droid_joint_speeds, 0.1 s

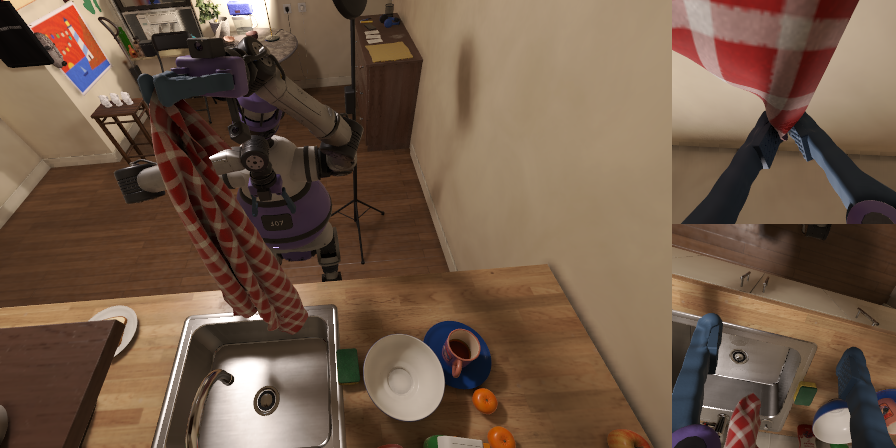R joints 126 5 -81 94 -53 98 -85, 305 47 335, 0 0 -100, 0 100 0, 100. L joints 137 4 -67 39 51 -44 35, 593 58 852, 92 -25 31, 26 96 0, 2. Torso joints 264. Camera 925 241 1004, -63 -1 -78, 6 100 -6

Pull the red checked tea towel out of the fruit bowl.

[0.00, 0.00, 0.00, 0.00, 0.00, 0.00, 0.00, 0.00, 0.00, 0.00, 0.00, 0.00, 0.00, 0.00, 0.00, 1.00, 0.000]
